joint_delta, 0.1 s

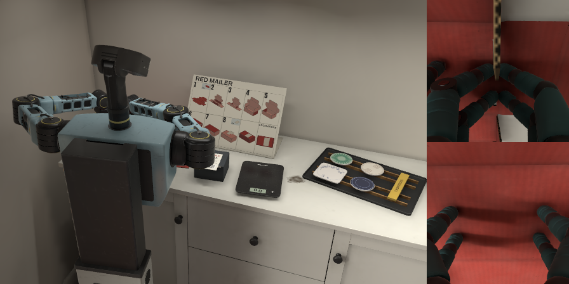R joints 82 -22 -97 36 89 -81 -31, 492 133 16, 0 0 -100, 2 100 0, 88, tips 18 -53 131, 19 52 131, -19 52 131, -19 -53 131. L joints 82 53 -94 95 85 -81 -48, 495 256 23, 0 0 -100, 2 100 0, 1, tips 19 6 130, 19 -11 131, -19 -7 131, -19 9 131. Torso joints 733. Base. Camera -1089 -471 1056, 85 14 -51, 17 -99 1

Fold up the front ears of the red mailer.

R487490494477497509487499t500501500i500499501m500499501r500501501 L500497499498497500501526t500515500i500488500m500486500r500513500 T499 B500500500
